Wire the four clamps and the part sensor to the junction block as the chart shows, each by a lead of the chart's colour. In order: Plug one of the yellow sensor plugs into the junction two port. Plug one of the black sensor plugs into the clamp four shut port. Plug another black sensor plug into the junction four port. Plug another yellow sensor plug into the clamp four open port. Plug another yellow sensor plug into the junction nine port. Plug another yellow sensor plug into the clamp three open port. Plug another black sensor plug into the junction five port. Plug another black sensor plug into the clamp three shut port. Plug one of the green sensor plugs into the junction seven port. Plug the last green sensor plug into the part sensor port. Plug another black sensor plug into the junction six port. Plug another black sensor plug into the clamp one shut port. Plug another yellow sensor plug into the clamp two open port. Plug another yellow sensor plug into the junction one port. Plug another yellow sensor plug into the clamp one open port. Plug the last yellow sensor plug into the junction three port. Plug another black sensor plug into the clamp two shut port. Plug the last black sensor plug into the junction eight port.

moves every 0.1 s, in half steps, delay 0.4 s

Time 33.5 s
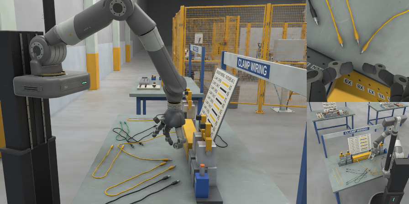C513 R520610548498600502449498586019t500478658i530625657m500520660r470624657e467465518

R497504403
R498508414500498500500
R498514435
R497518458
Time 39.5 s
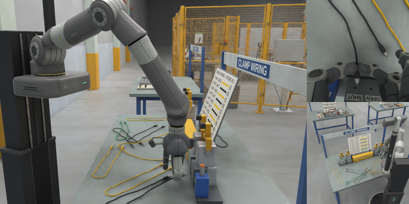C513 R521619499498600498495501600000t500487658i530595676m500508660r470600674e461474500

R508502499
R509502500t500511494i500499500m500482489r500499500
R509502500t500511493i500498501m500481488r500498501
R508502499t500512493i500498501m500480487r500497501
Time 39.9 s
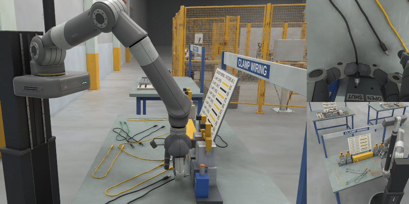C513 R523620499497600498495501600000t500487658i530601674m500508660r470603673e462476500

R506502499t500513492i500498501m500480486r500496502
R504500500i500497502m500479486r500496502
R504500500
R504500500i500497501m500478485r500497501
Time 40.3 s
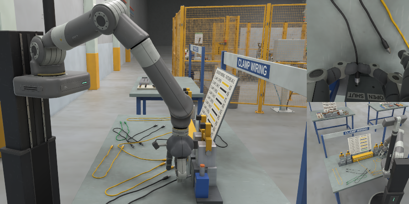C513 R524621499498600498495501600000t500488658i530600674m500508661r470601673e463478500

R503498501
R502492504501500497500
R502490504500498496500
R503490503
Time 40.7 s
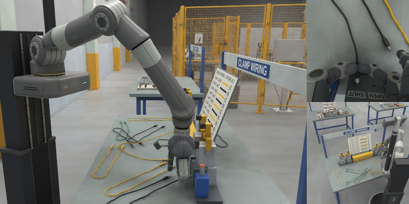C513 R525621499497600498495501600000t500488658i530597675m500508661r470597675e463478501

R503490503
R504490505500498496500
R504490505
R503488503500498496500
